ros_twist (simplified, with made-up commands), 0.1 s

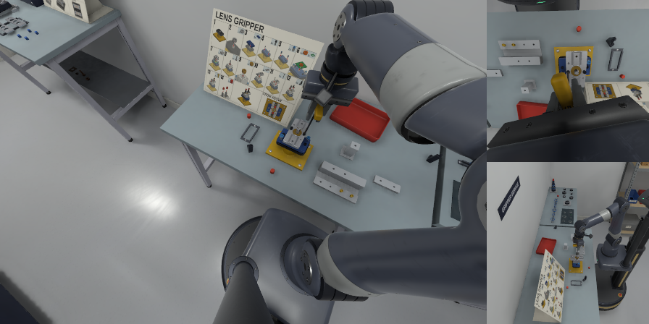R 385 182 212, -1 0 -100, -28 96 0, 17. Base. Head 30 64. Camera -6 185 611, 38 22 -90, 50 -87 0

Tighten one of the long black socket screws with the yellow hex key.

twist: {linear: {x: -0.007, y: -0.003, z: -0.011}, angular: {x: 0.02, y: -0.03, z: -0.59}}
gripper: {position: 0.000}
cmd_vel: {linear: {x: 0.000, y: 0.000}, angular: {z: 0.00}}
head: {pan: 0.00, tilt: 0.00}
